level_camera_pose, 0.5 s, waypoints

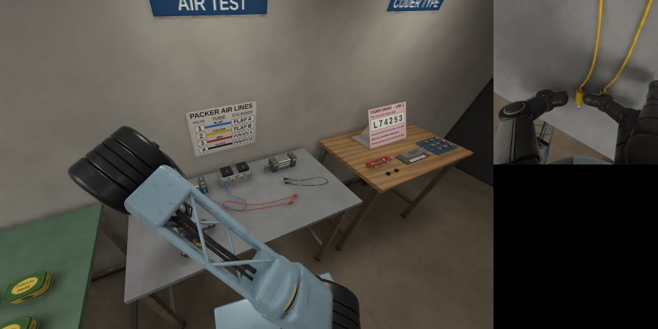R -243 902 444, 11 99 -1, 37 -3 93, 23, tips 0 -24 158, 30 125 157, 0 22 160, -30 123 159. Base. Camera 915, 0 65 76, 100 0 0
R439725361511599499537497593023t500500500i500500500m500500500r500500500 B500500500

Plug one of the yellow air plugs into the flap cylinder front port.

R438725357511599499537497593023i500501500r500503497
